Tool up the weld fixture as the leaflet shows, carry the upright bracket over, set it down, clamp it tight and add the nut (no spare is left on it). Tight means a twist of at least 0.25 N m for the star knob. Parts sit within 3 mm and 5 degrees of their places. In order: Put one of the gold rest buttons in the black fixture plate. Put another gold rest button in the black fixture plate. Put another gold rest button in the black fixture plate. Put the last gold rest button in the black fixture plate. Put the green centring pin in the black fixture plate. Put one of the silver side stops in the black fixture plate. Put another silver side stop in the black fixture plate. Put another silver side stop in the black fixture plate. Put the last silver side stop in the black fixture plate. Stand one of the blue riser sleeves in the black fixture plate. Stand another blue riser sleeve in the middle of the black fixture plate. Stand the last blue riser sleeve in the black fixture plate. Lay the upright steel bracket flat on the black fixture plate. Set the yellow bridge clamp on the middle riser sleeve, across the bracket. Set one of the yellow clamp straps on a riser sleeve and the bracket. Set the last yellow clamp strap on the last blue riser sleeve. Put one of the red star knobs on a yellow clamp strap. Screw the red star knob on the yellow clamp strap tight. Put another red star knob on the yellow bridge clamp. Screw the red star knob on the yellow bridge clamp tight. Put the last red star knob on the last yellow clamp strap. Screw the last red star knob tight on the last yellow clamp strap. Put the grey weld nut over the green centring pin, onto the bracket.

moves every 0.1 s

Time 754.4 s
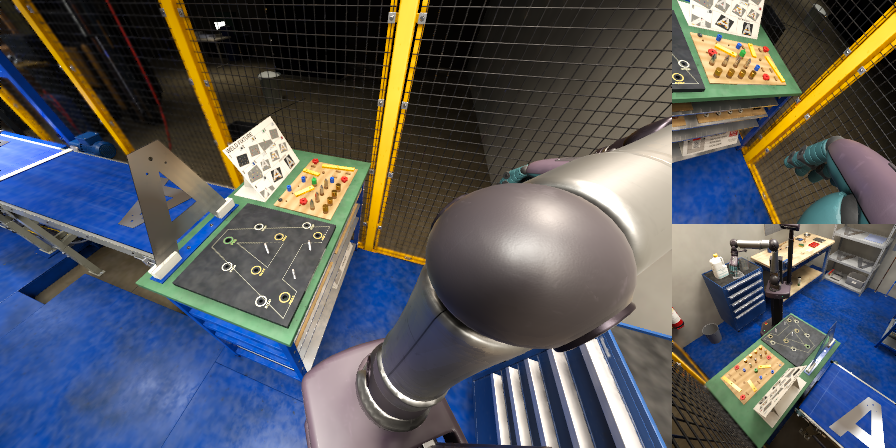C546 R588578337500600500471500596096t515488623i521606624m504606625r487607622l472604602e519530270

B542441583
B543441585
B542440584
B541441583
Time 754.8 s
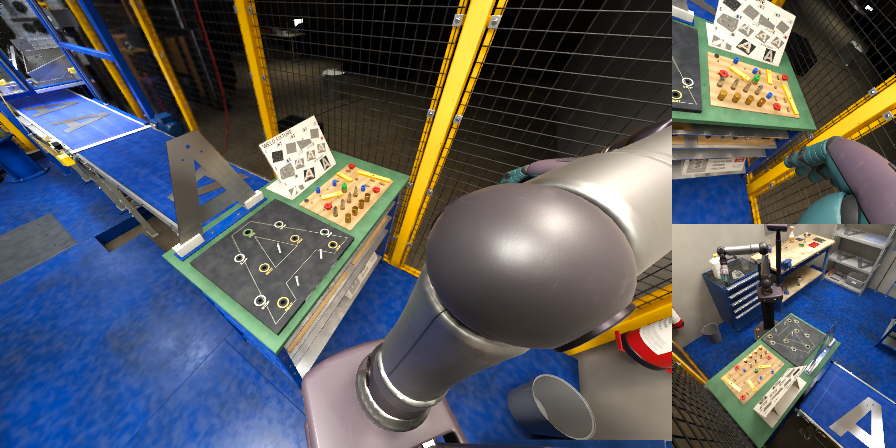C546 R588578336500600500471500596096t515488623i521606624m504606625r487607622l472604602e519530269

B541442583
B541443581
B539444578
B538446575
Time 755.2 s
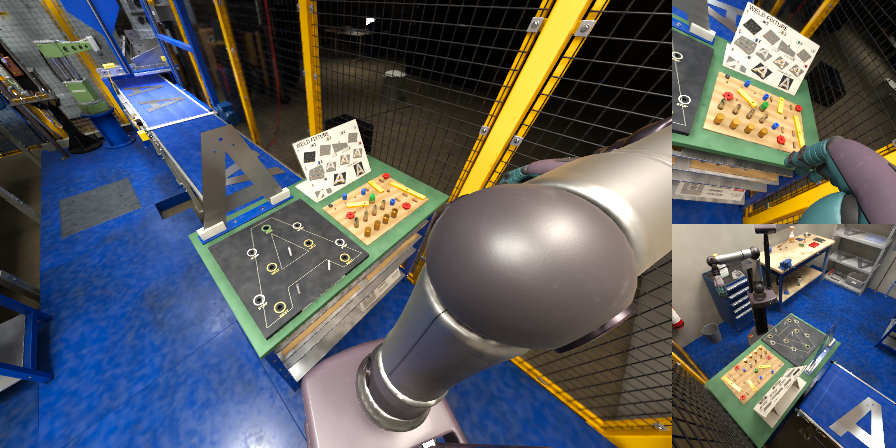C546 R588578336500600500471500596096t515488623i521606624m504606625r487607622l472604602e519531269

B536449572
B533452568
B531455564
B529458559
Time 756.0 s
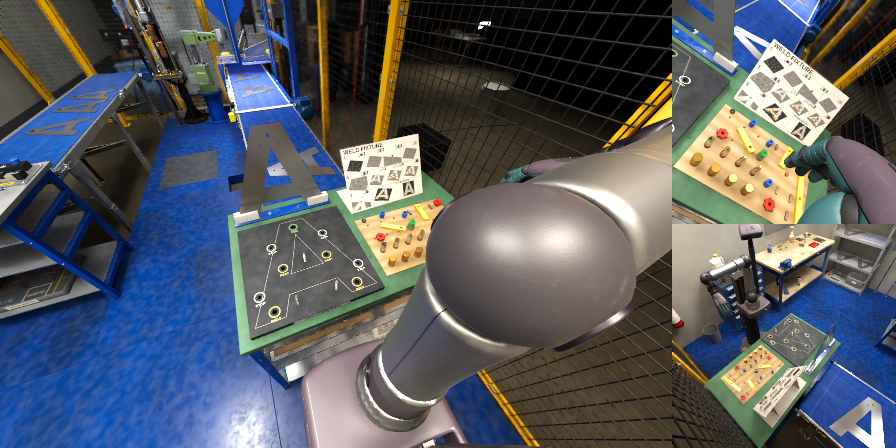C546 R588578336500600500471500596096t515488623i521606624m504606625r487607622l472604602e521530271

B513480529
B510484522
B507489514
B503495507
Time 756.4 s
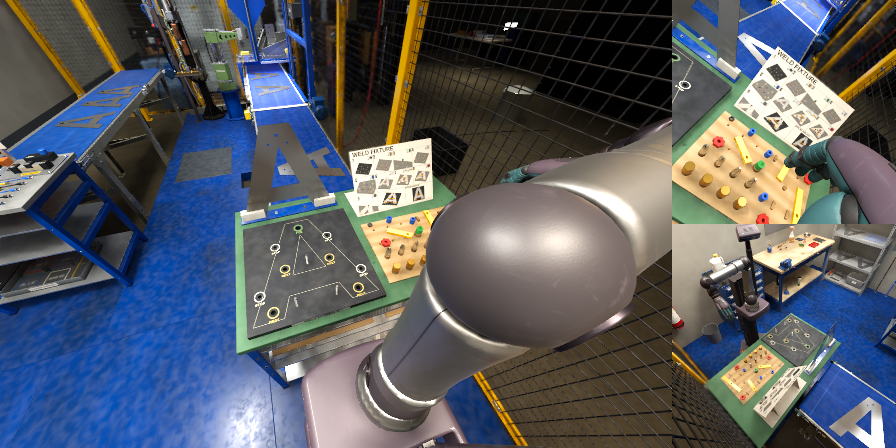C546 R588578336500600500471500596096t515488623i521606624m504606625r487607622l472604602e521530271

hold
hold
hold
hold
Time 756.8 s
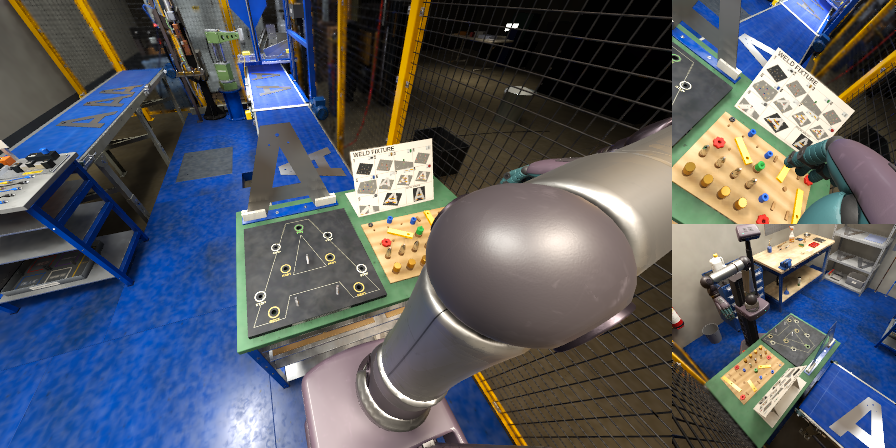C546 R589578336500600500471500596096t515488623i521606624m504606625r487607622l472604602e522530272

hold
hold
Ri501500500r500489501l500498501
Ri502500500m501500500r500458494l502476507
Ri502500500m502500500r502437467l506446496
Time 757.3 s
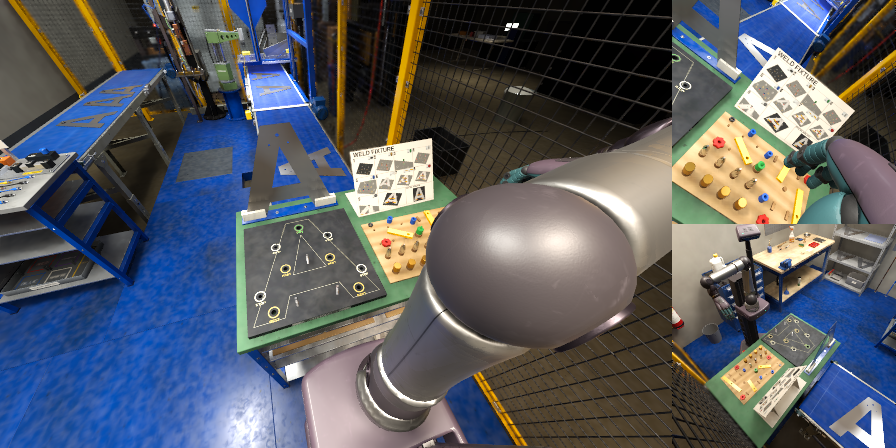C546 R589578336500600500471500596096t515488623i522605624m504606625r487589622l472597606e522530272

Rm502500500r503451448l507440468
Rl505463455
Rl501490466
Rl500500486
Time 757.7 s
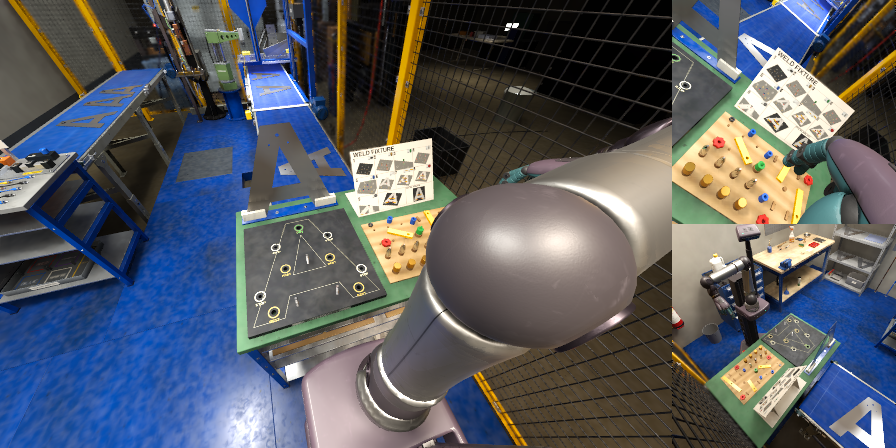C546 R589578336500600500471500596096t515488623i523606624m506606625r490540571l479538566e522530272

Rt500501500i500499500m500499500r500500495l500501494
R493501506499502500500t500512501i500485501m500488500
R482503516498506499500
R468506528496511498500t500514501i501487500m500488500
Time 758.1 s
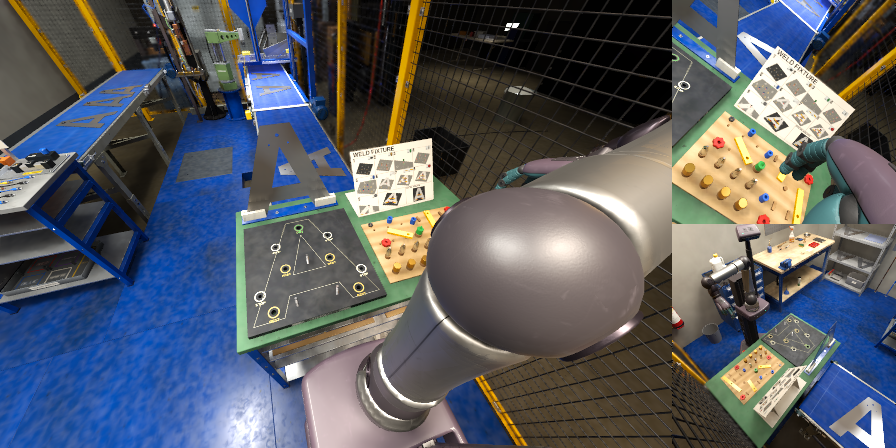C546 R587579338500600499473501596082t515497624i523593625m506597625r490540566l479539560e521530270

R457508538495515497500t500512500i501489500m500488500
R449509545495517496500t500513500i500488500m500488500
R446510548495518496500t500513500i500488500m500488500
R445510549495518496500t500511500i500495500m500488500
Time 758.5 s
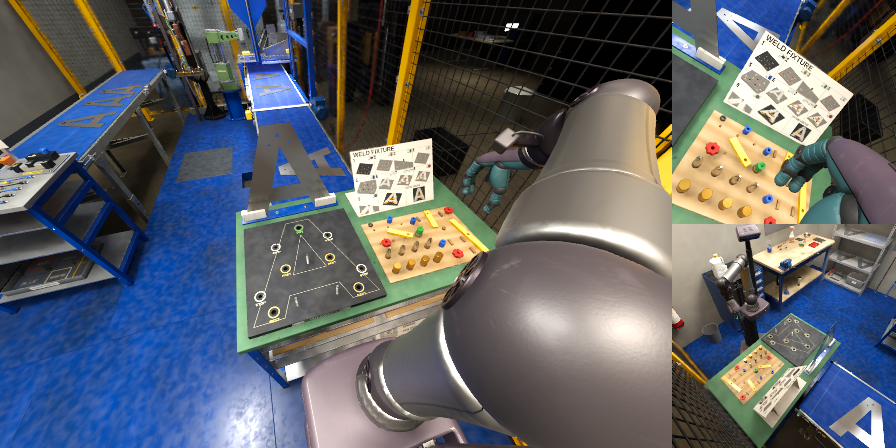C546 R572582351503600492491508599053t515513624i524578625m506582625r490540566l479539560e522531260

R445511549495519496500t500503500i500495500m500495500
R444514547495519497500t500502500m500495500
R443519544496519497500t500499500i500499500m500499500
R444528537498519498500t500510499i500496500m500494499r500500498l500500499
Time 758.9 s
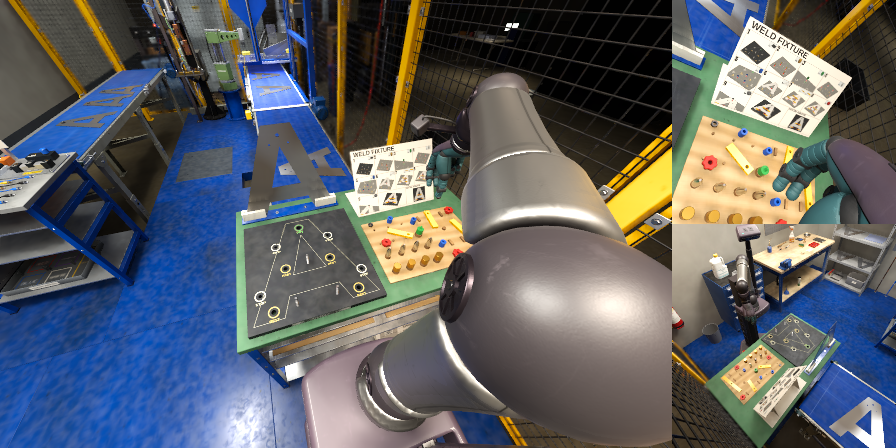C546 R554586367504599485512515598042t515517625i524574625m506575625r490540566l479539560e522531264

R445537528500519498500t500501500i500499500m500499500r500501500
R449546515502518499500t501510498i499495499m500495499r500500499
R454553504504517500500t500498500i500501500m500502500r500500501
R460558493507515501500i500502500l501500501
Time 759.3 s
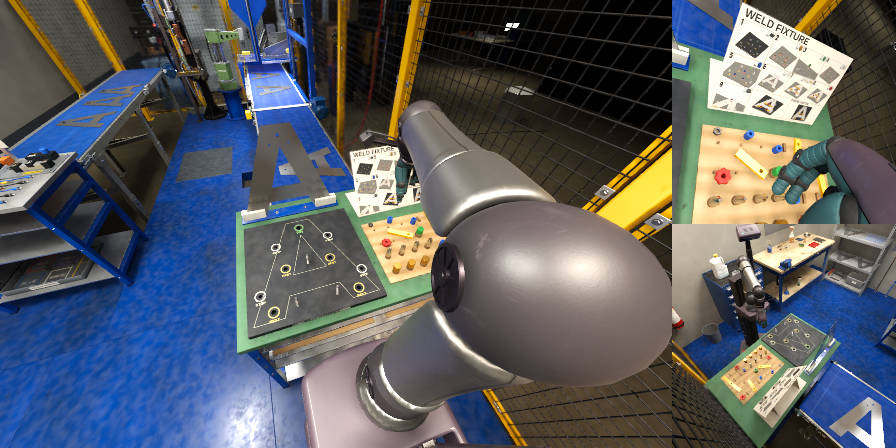C546 R537600374503599484532514594031t516525623i523571625m506571625r490540565l478539559e522530268

R465561486508513501500
R468561481509512501500
R470561479509511501500
R474555480508510501500
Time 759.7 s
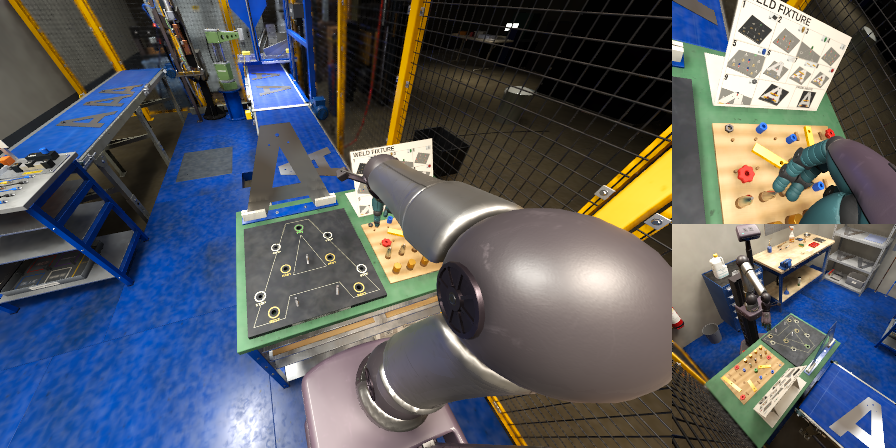C546 R527618370501600492544507590038t515521624i524573625m506574625r490540566l479539560e523531266

R479546483507508501500
R486531488505505501500
R492517493
hold
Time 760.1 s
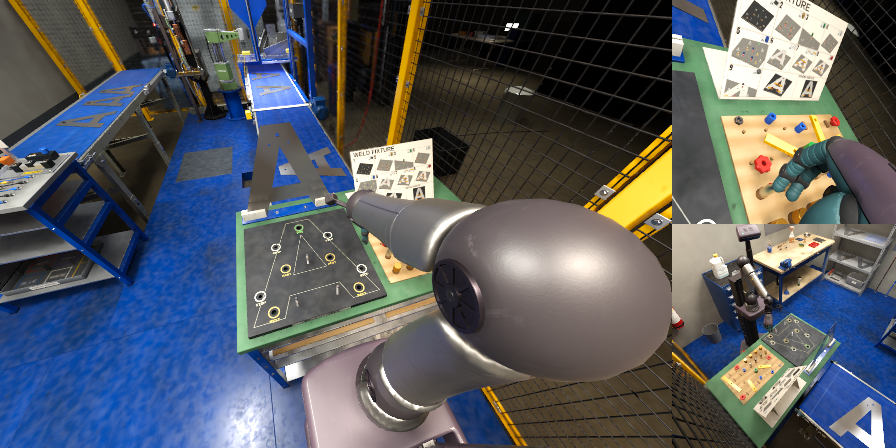C546 R520632365500600500551500586038t515521624i524574625m506574625r490540566l479539560e523530268

hold
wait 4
R502500500
R502500500500501500500
hold
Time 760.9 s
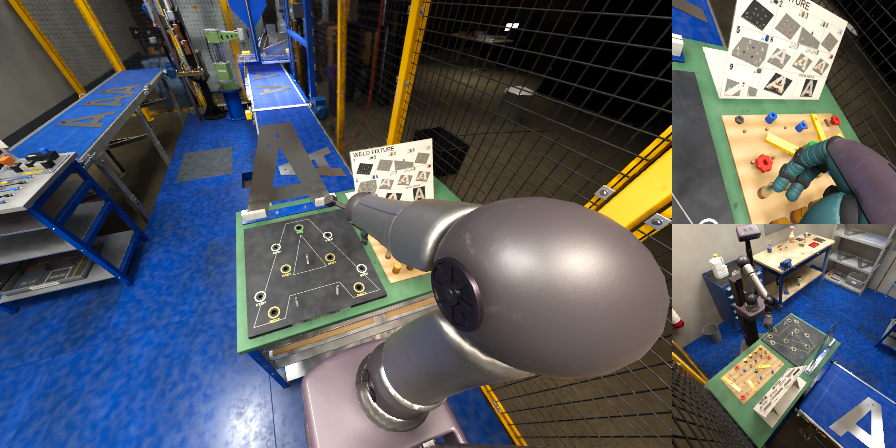C546 R520633365500600500552500586038t515521624i524574625m506574625r490540566l479539560e522530268

hold
hold
R514508500500497500500
R528517501500494500500
R544528502500490500500
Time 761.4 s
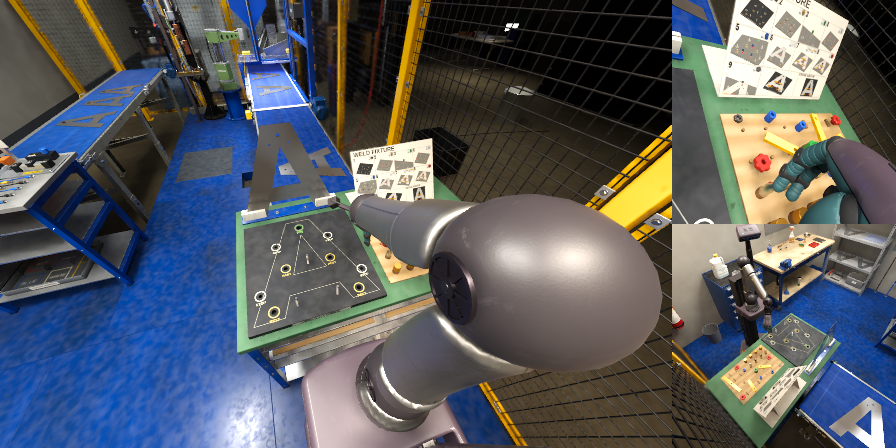C546 R523635365500600500550500587038t515521624i524574625m506574625r490540566l479539560e522530270

R553534502500488500500
R551533502500488500500
R545530501501490500500
R538527501501492500500
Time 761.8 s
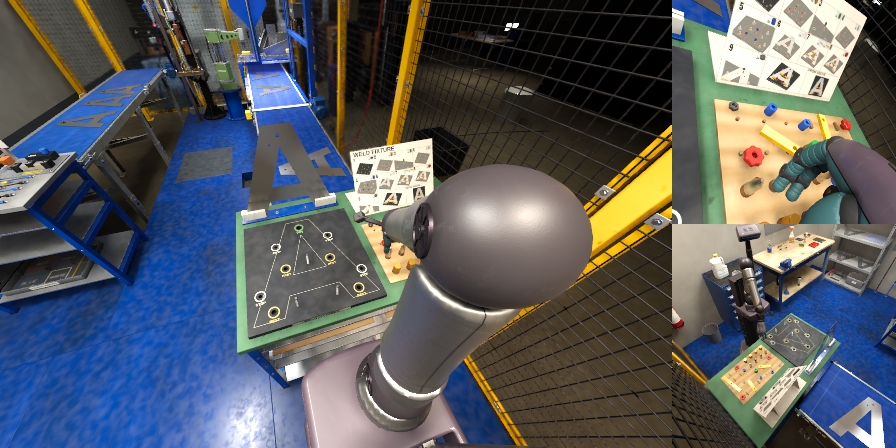C546 R539646366500600499538501592038t515521624i524574625m506574625r490540566l479539560e522531279

R535531501501493500500
R532539502501493500500
R526545501501494500500e517513553
R517544501
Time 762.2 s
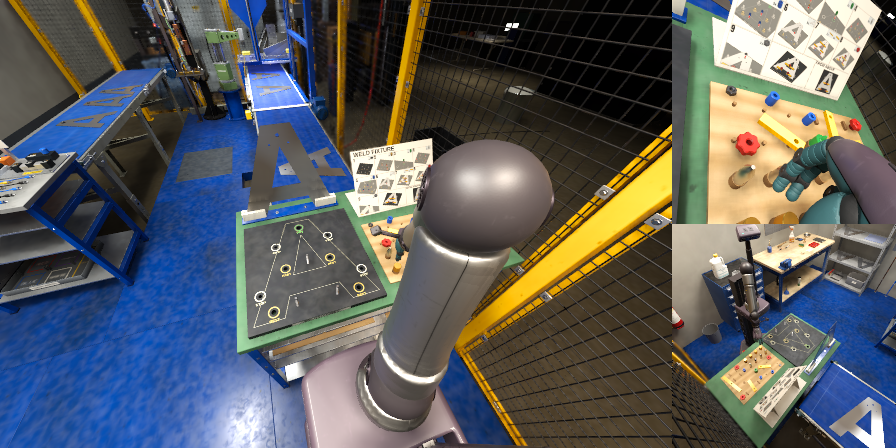C546 R549658367499600500530500595038t515521624i524574625m506574625r490540566l479539560e527533293

R509534500
R504520499
hold
hold
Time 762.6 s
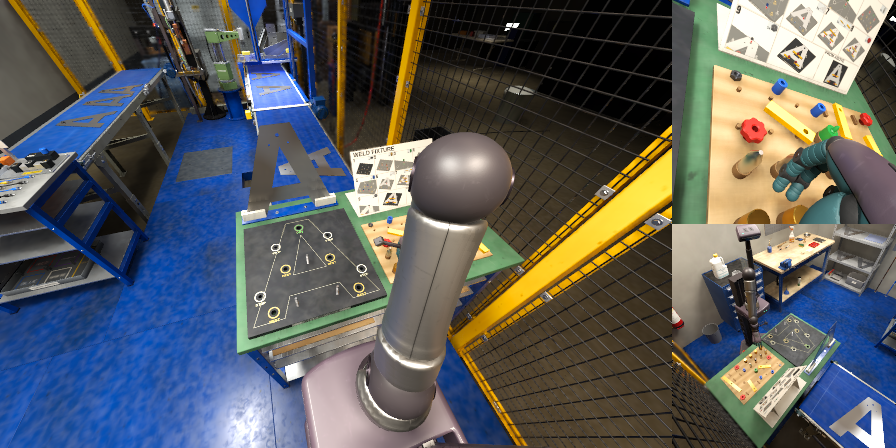C546 R551667367500600500529500596038t515521624i524574625m506574625r490540566l479539560e527537303

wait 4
R500499499
hold
R499499498
hold
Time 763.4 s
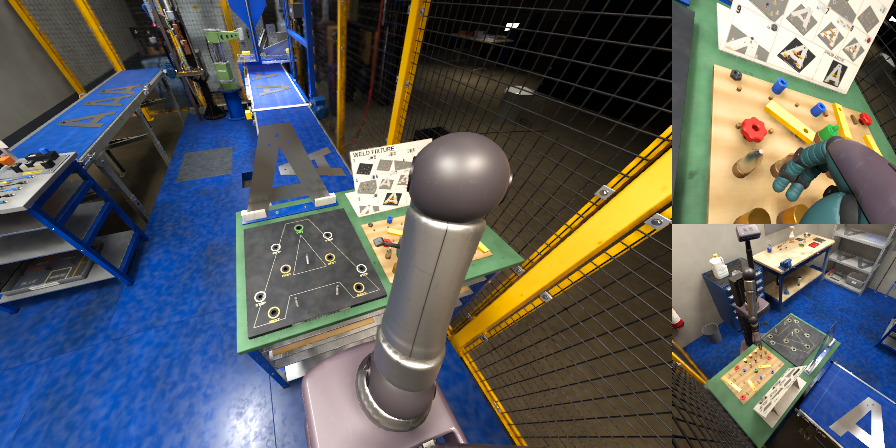C546 R551667367500600500529500596038t515521624i524574625m506574625r490540566l479539560e527537303

hold
hold
hold
R501512500
R502523500
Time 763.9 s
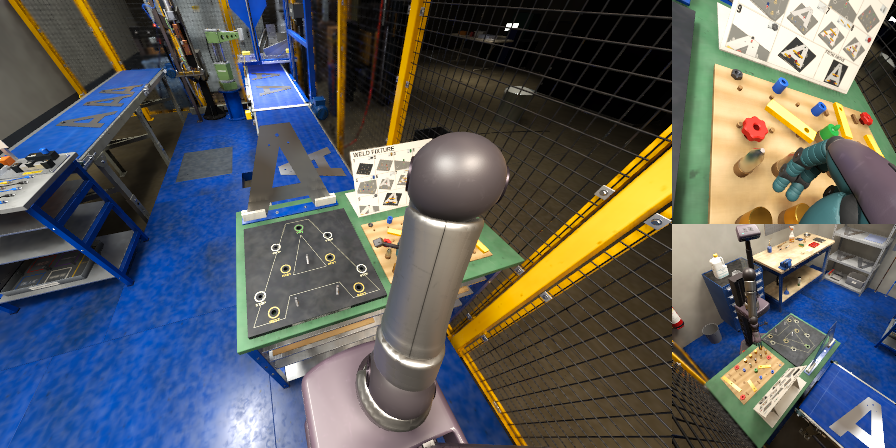C546 R551668367500600500529500596038t515521624i524574625m506574625r490540566l479539560e527537304

R502532500
R501531499
R501522499
hold
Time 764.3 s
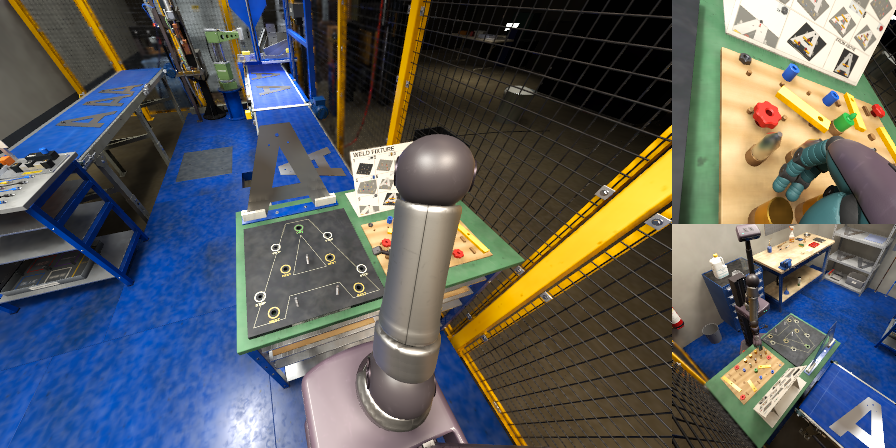C546 R551677366500600500529500596038t515521624i524574625m506574625r490540566l479539560e527543315

hold
Rt500506500i500495500m500495500
Rt500512500i500489500m500489500
Ri500489500m500489500
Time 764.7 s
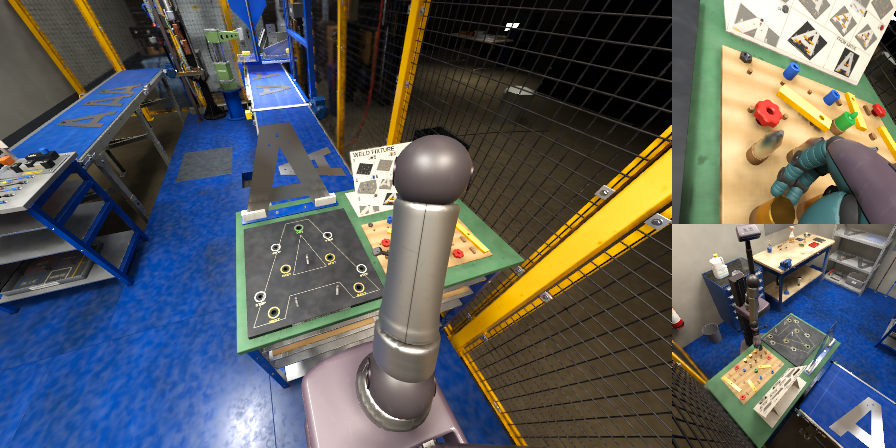C546 R551678367500600500529500596028t515526624i524568625m506569625r490540566l479539560e527544317

Rt500502500i500497500m500498500
Rt501507498i499498499m500499499r500500499l500500499
Rt502519493i499493497m500494496r500500497l500500497
Rt503529488i498487495m500488494
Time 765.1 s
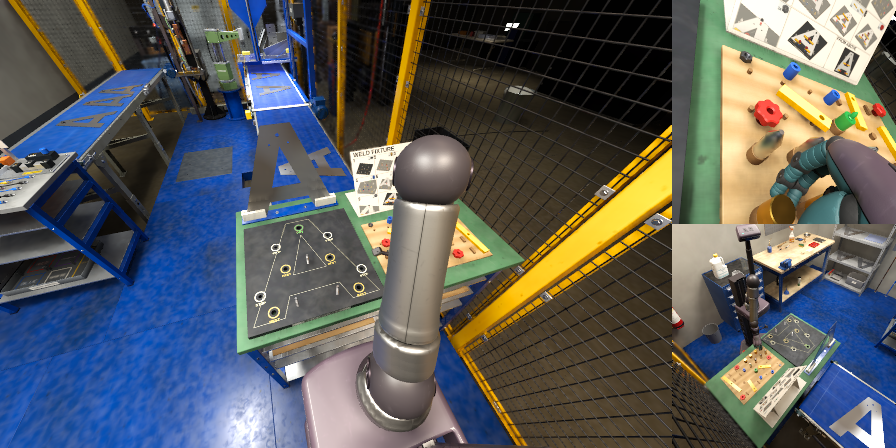C546 R551678367500600500529500596021t515530624i524566625m506566625r490540565l479539559e526544317

R500499499t503526489i498486495r500500497l501500497
Rt503526490i498484495m499486495r500500497l501500497
Rr500500497
Rr500500497l500500498
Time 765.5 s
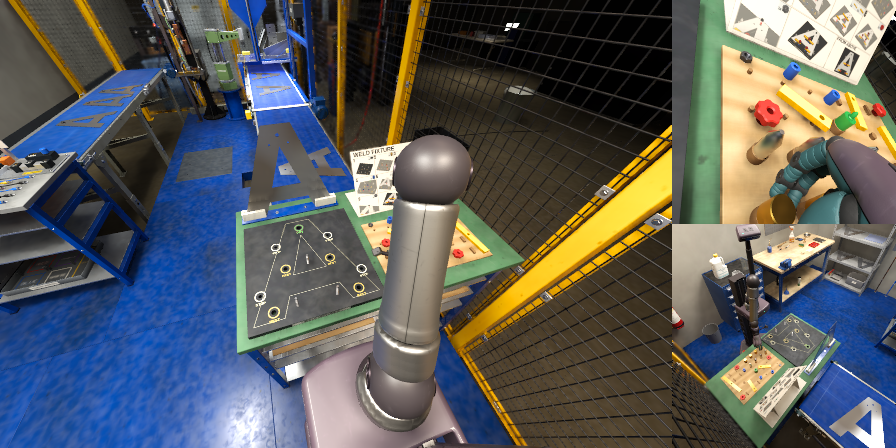C546 R551678366500600500529500596020t515531623i524565625m506565625r491540561l479539555e526544317

Rt503527489r500500497l500500498
hold
Rr499501498l500501498
hold
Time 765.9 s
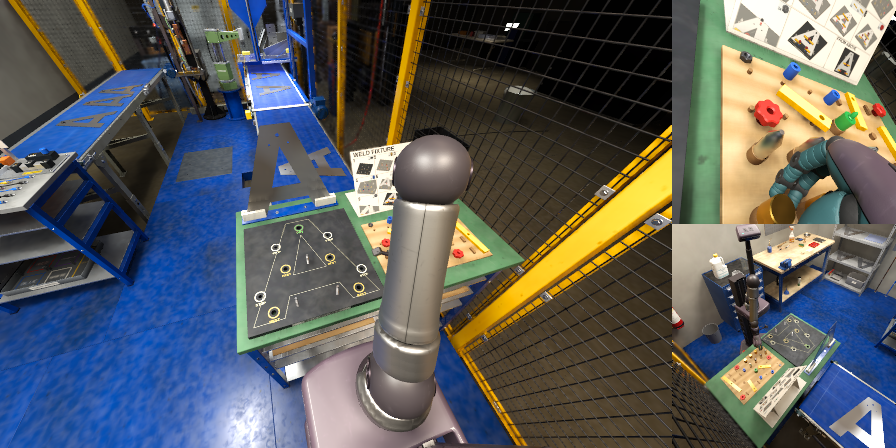C546 R551678366500600500529500596019t515531623i524565625m505565625r490540558l479540552e526544317

R500494499
R500484499r500501499l500501499
R500470499
R500459499
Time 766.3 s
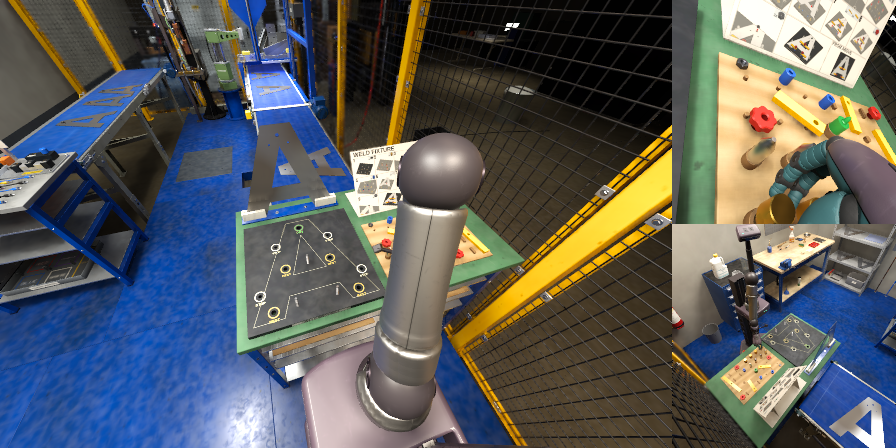C546 R551672366500600500529500596019t515531623i524565625m505564625r490541557l478541551e527541312

R495449497499500500500t502527490r500501499l500501499
R487443495498501500500
R474448491497502501500
R461463487496503501500
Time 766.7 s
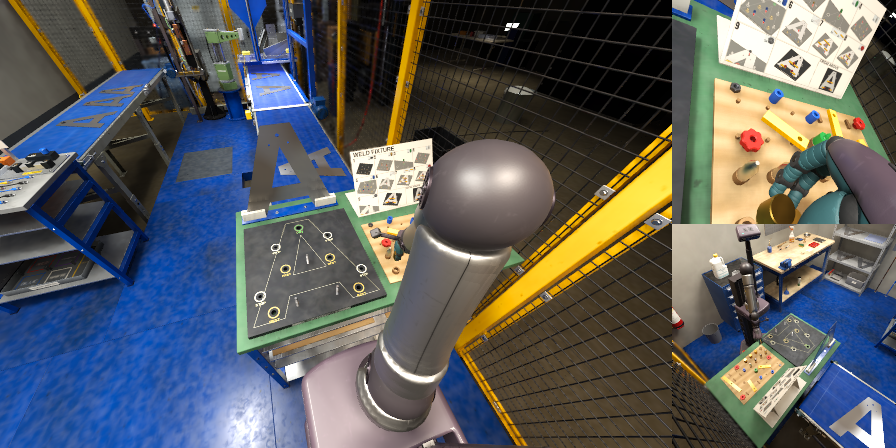C546 R546655365499600498531502595019t515531624i524565625m505564625r490542556l478542551e527533291

R451479484495503502500e481493462
R441489482494504502500e484496471
R436493480494504502500
R433495477494504502500
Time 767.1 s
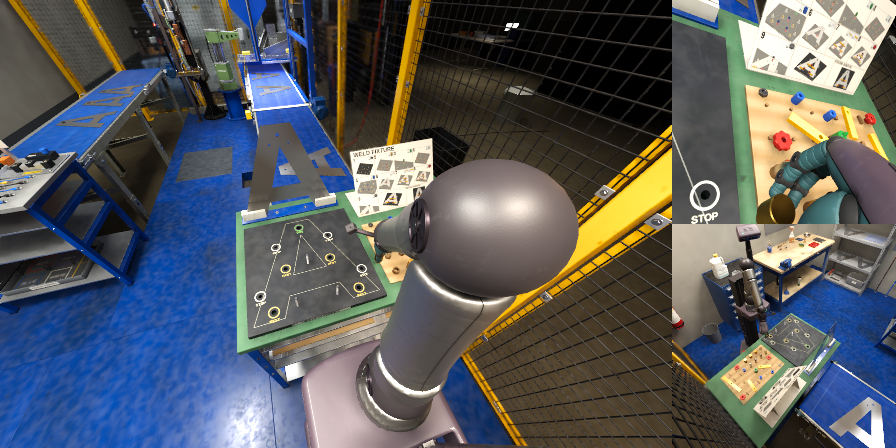C546 R527651359497600492534509594019t515531624i524565625m505564625r490542556l478542551e521531279

R431497476
R431498475497501502500
R431499474
R432500473500498500500
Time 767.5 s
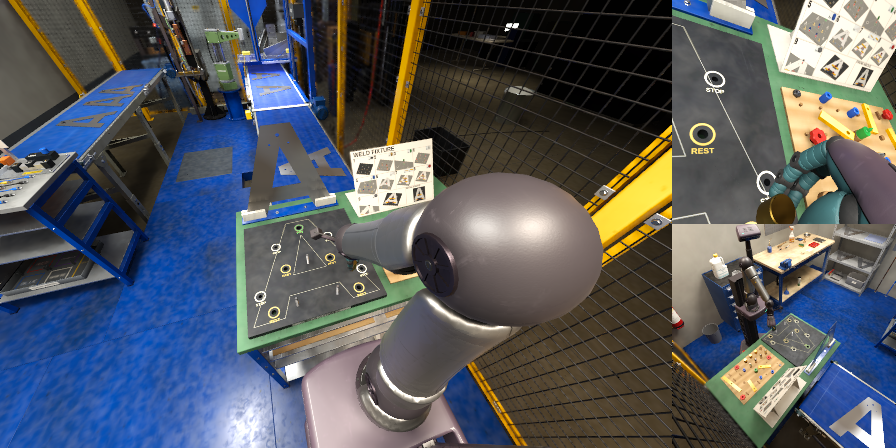C546 R504651351496599489535512593019t515531624i524565625m505564625r490542556l478542551e521531275

R432501472501497500500
R432502472503495499500
R432502472503495500500
R432502471504494500500
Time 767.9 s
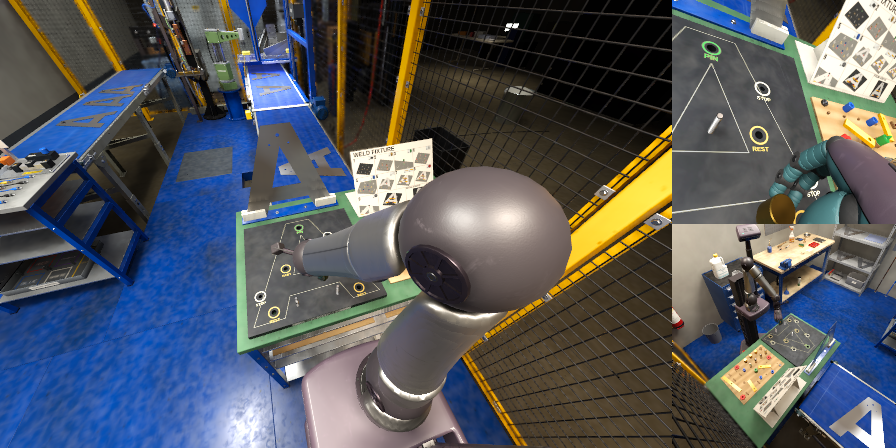C546 R482652342497600492531509595019t515531624i524565625m505564625r490542556l478542551e518531277

R432502470504494500500
R432502470504494499500
R433503470504494499500
R435510472504494499500
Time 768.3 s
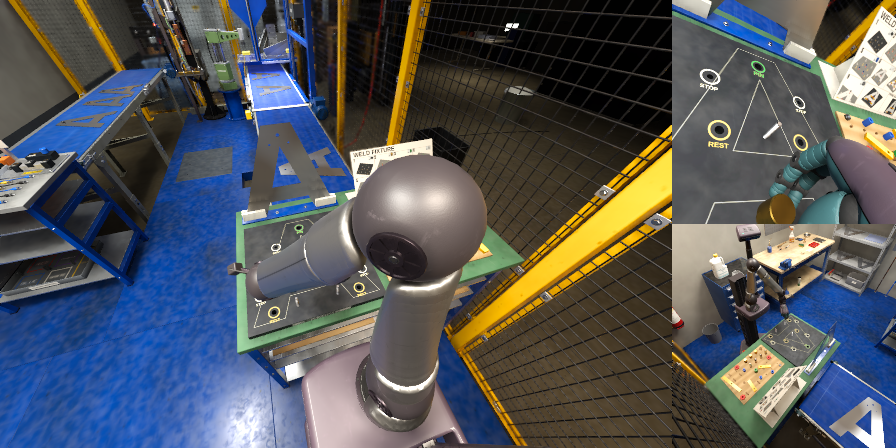C546 R460653333499600497524503597019t515531624i524565625m505564625r490542556l478542551e510532283

R440518474504495499500t504527489i497484494r500501500
R452532479503496500500
R466542484502497500500
R482544491
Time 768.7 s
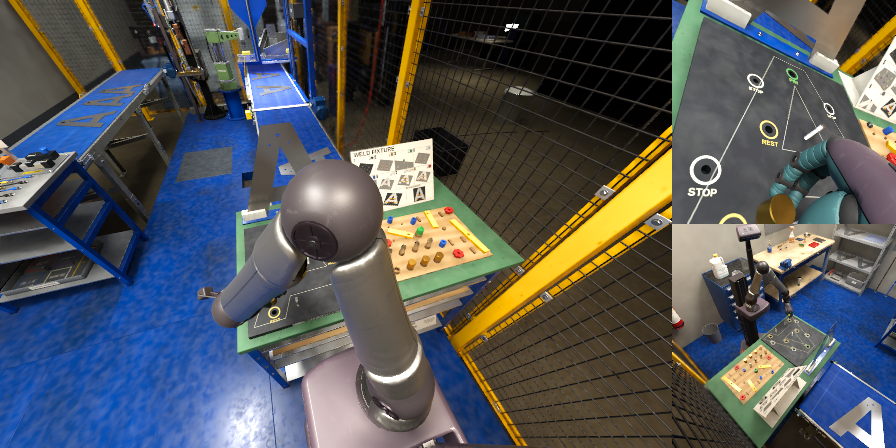C546 R445661327500600500520500598019t515531624i524565625m505564625r490543556l478542551e494538292

R493539495
R499526498
hold
hold
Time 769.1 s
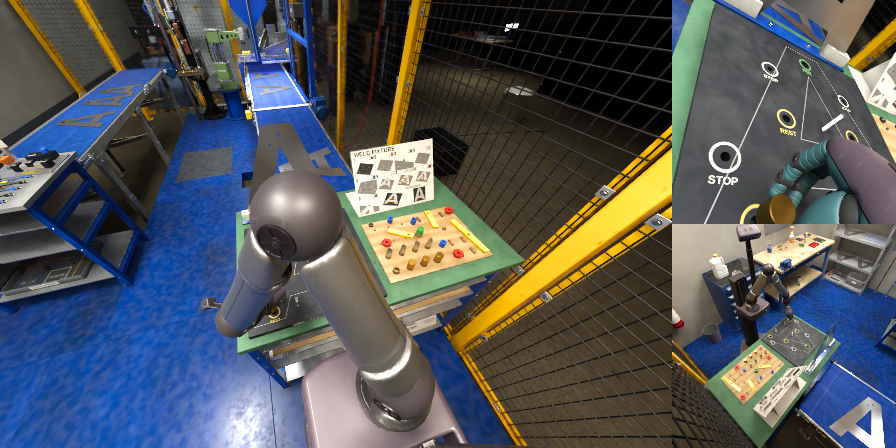C546 R443672326500600500520500598019t515531624i524565625m505564625r490543556l478542551e484543295

hold
hold
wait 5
R502504499
R503509499
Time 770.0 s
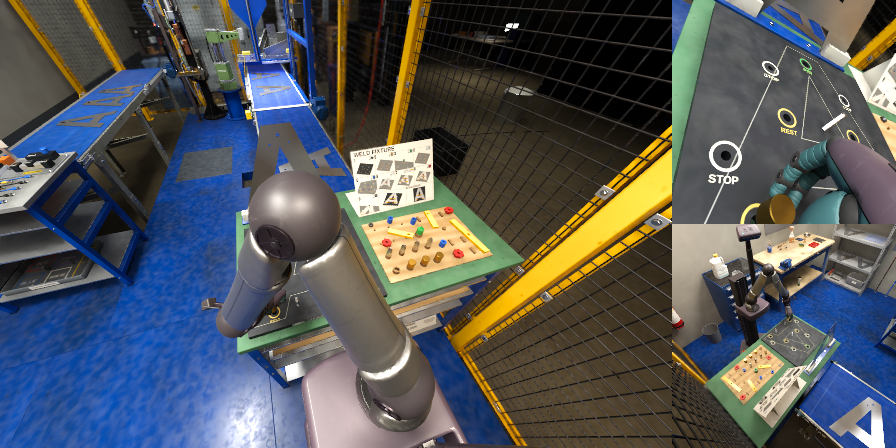C546 R443673326500600500520500598019t515531624i524565625m505564625r490543556l478542551e484543296

R503513499
R502513499
R501512499
R501511500
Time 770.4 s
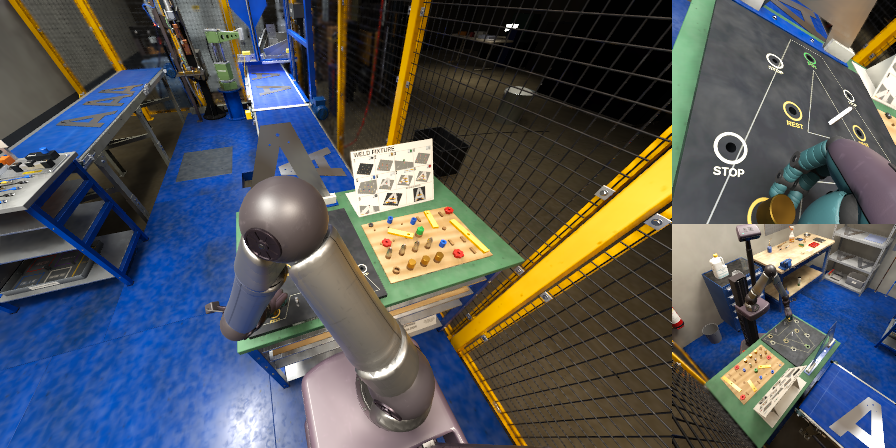C546 R444677326500600500520500598019t515531624i524565625m505564625r490543556l478542551e480546297

R501507500
hold
hold
hold
R501501500t503521492i497488496m500491496
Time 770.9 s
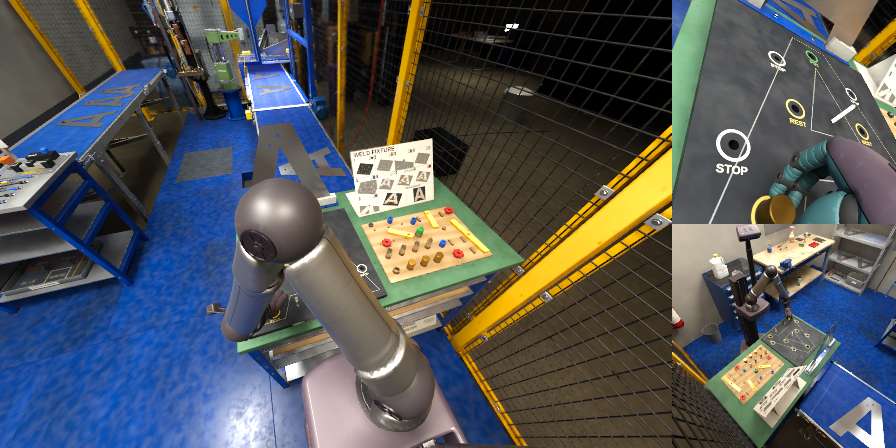C546 R444678326500600500520500598019t515531624i524565625m505564624r490543556l478542551e478547297

Rt501507498i499496499m500497499
Rt500499500i500501500m500501500
Rt500497500i501503500m500503500
Rt500497500i500504500m500504500
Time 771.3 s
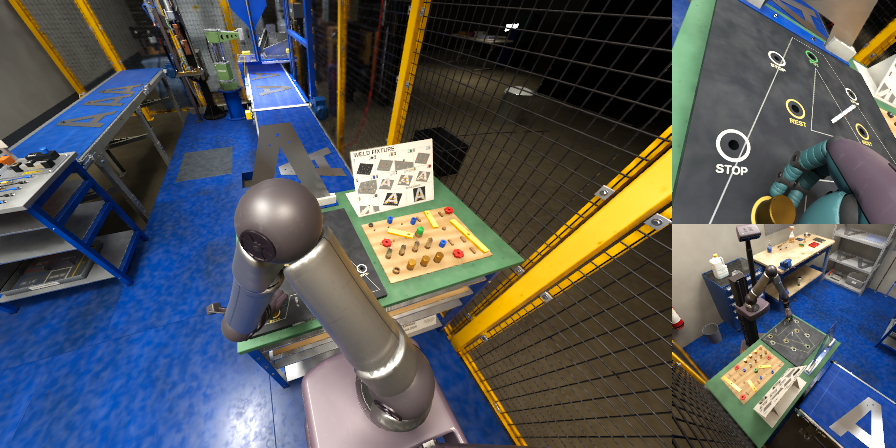C546 R444679326500600500520500598024t515528624i524567625m505566625r490543556l478542551e478547297

hold
R501497499t500494500i500505500m500506500r500499501l500499501
R501486499t500494500r500497503l501497503
R502472499m501504500r500498506l500499504
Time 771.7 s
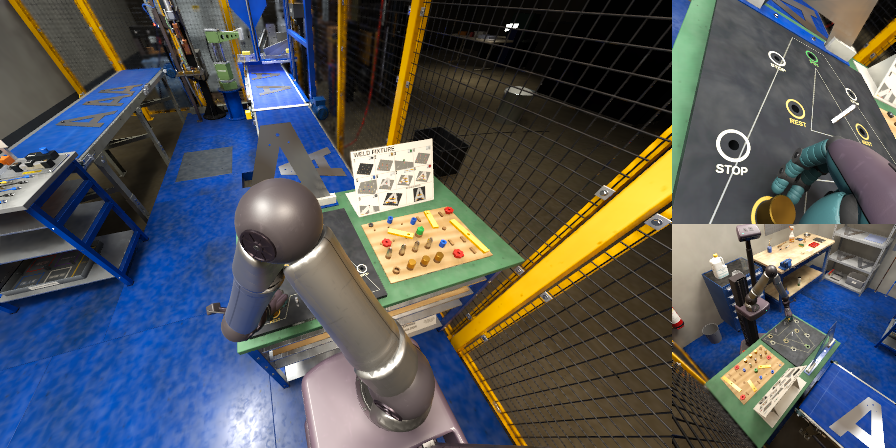C546 R444679326500600500520500598033t515524624i524571625m505571624r490542557l478541551e479547297

R502458500m501502501r500500505l500499503
R505449500r500500503l501499505
R517450505500504500500i499501501r500500502l501499504
R532457511500509500500r500500502l501500504
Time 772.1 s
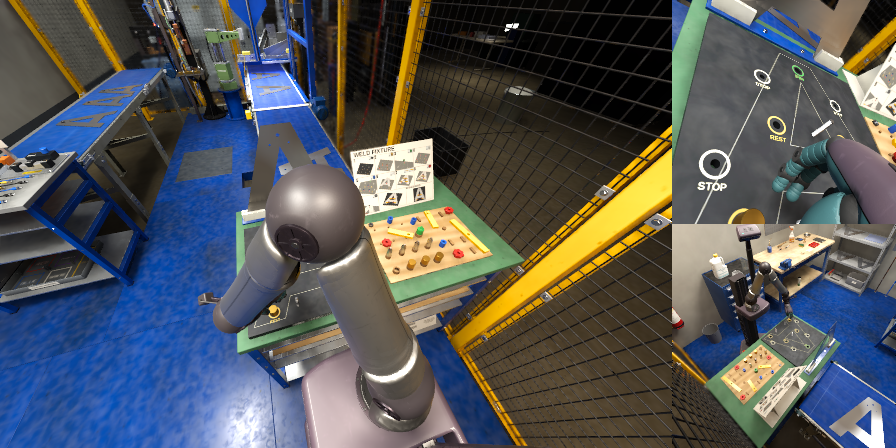C546 R444665326500600500520500598038t515521624i524573625m506574625r490541562l479539557e492539292

R548472517500513500500r500500502l500500502
R559484521500516500500r500500502
R565493523500518500500r500500502
R567497524500519500500
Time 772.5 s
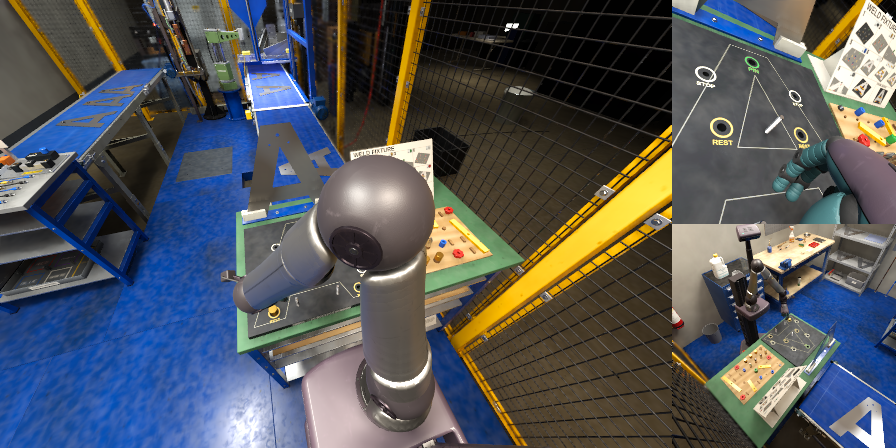C546 R459656332500600500534500594039t515520624i523574626m506574625r490540565l479539559e504534286

R567498524500519500500
R567498524500519500500
R567498523500518500500
R567498523500518500500
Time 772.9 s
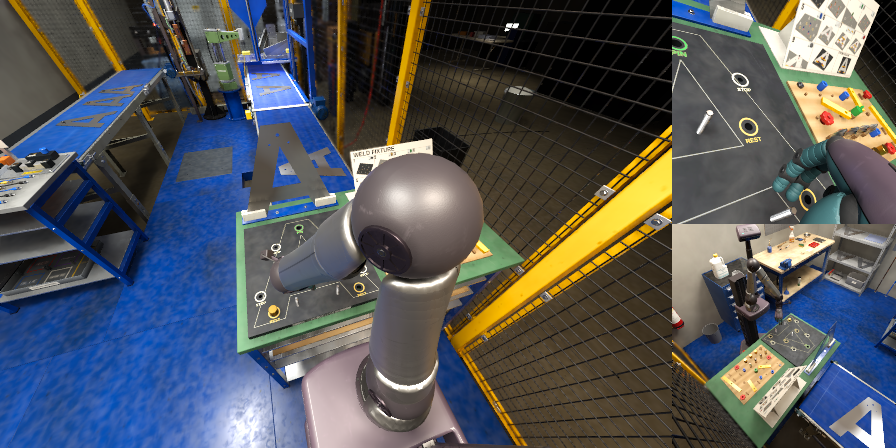C546 R480656340499600500553500585039t515520624i523574626m506574625r490541566l479539559e511532284

R568498523500519499500
R567498524500519499500
R567498524500519499500
R567498524500518500500
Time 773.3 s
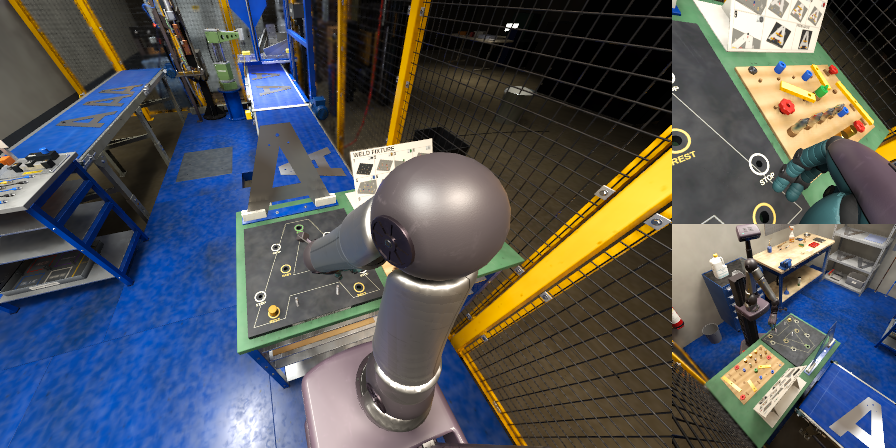C546 R505655349500600500572501570039t515520624i523574626m506574625r490541566l479539559e514532283

R567498524500518500500
R568498524501519500500
R568497524501519499500
R567497524501519499500
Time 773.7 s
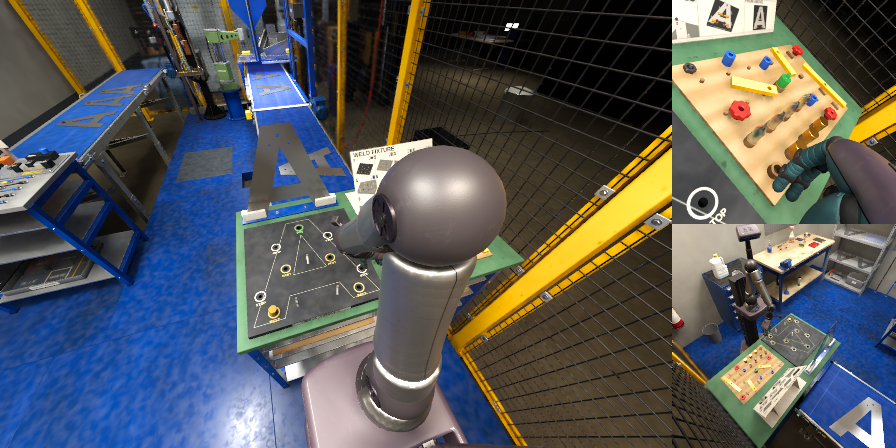C546 R526655357499600500585501553039t515520624i523574626m506574625r490541566l479539559e515532287

R567498523500519499500
R567498523500519500500
R567499524500518500500e509509532
R566502523500518499500e511512536
